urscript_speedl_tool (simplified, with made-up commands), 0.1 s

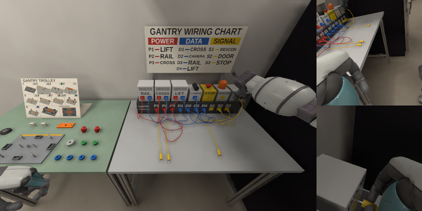R 594 456 677, 0 94 35, 100 -2 5, 0, tips 26 43 133, 27 69 136, 8 56 78. L -409 459 97, 14 97 -22, -86 1 -51, 12, tips 24 -35 133, 26 -81 136, 9 -54 93. Base. Head 0 37. Camera 603, 0 60 80, 100 0 0

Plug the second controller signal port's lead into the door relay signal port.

right: speedl(in_tool([-0.007, -0.001, -0.005, 0.00, 0.00, 0.00]), a=5)
right: rq_move(255)
right: set_thumb([0.005, 0.020, -0.015])
right: set_index([0.009, -0.020, -0.015])
right: set_middle([0.000, 0.000, 0.000])
left: speedl(in_tool([0.000, 0.000, 0.000, 0.00, 0.00, 0.00]), a=5)
left: rq_move(229)
left: set_thumb([0.000, 0.000, 0.000])
left: set_index([0.000, 0.000, 0.000])
left: set_middle([0.000, 0.000, 0.000])
set_base([0.000, 0.000, 0.00])
set_head([0.00, 0.00])
